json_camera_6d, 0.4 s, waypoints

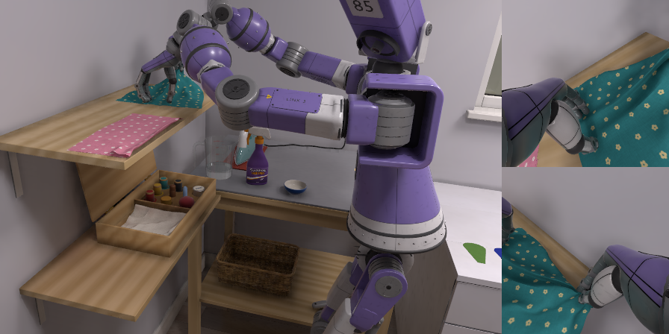R -233 -316 1302, -20 90 40, -98 -22 1, 0, tips 12 38 125, 21 49 125, 5 52 126, -12 42 119. L -258 -195 1150, -6 92 40, 99 9 -7, 43, tips 15 -18 124, 21 -75 125, 4 -75 125, -12 -76 122. Base. Camera 676, 6 -92 -40
{"right": {"position": [-0.233, -0.316, 1.302], "rotation": [-0.094, 0.389, -0.917, -0.976, -0.217, 0.007], "gripper": 0.000, "thumb": [0.012, 0.038, 0.125], "index": [0.021, 0.049, 0.125], "middle": [0.005, 0.052, 0.126], "ring": [-0.012, 0.042, 0.119]}, "left": {"position": [-0.258, -0.195, 1.150], "rotation": [0.104, -0.392, 0.914, 0.993, 0.094, -0.073], "gripper": 0.043, "thumb": [0.015, -0.018, 0.124], "index": [0.021, -0.075, 0.125], "middle": [0.004, -0.075, 0.125], "ring": [-0.012, -0.076, 0.122]}, "base": [0.000, 0.000, 0.000]}

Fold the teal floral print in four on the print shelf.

{"right": {"position": [-0.233, -0.316, 1.302], "rotation": [-0.093, 0.389, -0.917, -0.976, -0.217, 0.008], "gripper": 0.000, "thumb": [0.020, 0.077, 0.104], "index": [0.019, 0.027, 0.114], "middle": [0.005, 0.039, 0.119], "ring": [-0.012, 0.042, 0.119]}, "left": {"position": [-0.258, -0.192, 1.151], "rotation": [0.104, -0.391, 0.915, 0.993, 0.089, -0.075], "gripper": 0.033, "thumb": [0.015, -0.023, 0.124], "index": [0.021, -0.071, 0.125], "middle": [0.004, -0.070, 0.125], "ring": [-0.012, -0.071, 0.122]}, "base": [0.000, 0.000, 0.000]}
